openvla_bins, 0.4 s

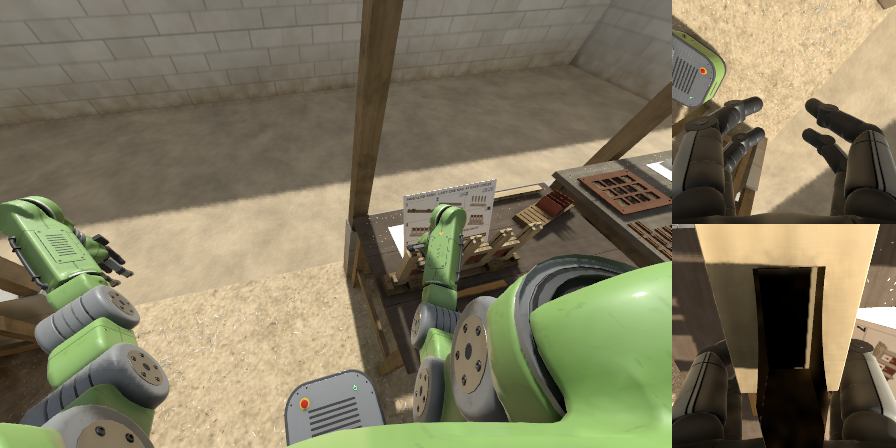R 317 139 868, 1 60 80, -23 -78 58, 21, tips 19 -17 146, 18 20 146, -18 20 146, -18 -17 146. L -641 140 697, 1 61 79, -76 -51 40, 42, tips 18 29 146, 18 -30 147, -18 -29 147, -18 29 147. Base. Head -14 53. Camera 1681, 0 -60 -80

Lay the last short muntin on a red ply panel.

128 128 128 128 128 128 35 128 104 141 129 164 152 129 164 151 129 95 149 128 128 128 128 128 128 86 128 128 128 128 128 128 128 128 128 128 128 128 128 128 128 128 128
